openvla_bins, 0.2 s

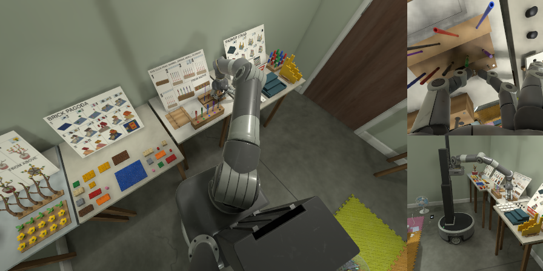R 119 -295 1181, 6 43 90, 98 -20 3, 10, tips 0 -18 176, 30 119 162, 0 15 178, -30 125 157. Base. Head -25 60. Camera 1695, 0 -50 -87

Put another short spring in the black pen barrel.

129 129 130 128 128 128 17 128 128 128 128 128 128 128 128 128 128 128 128 128 128 128 128 128
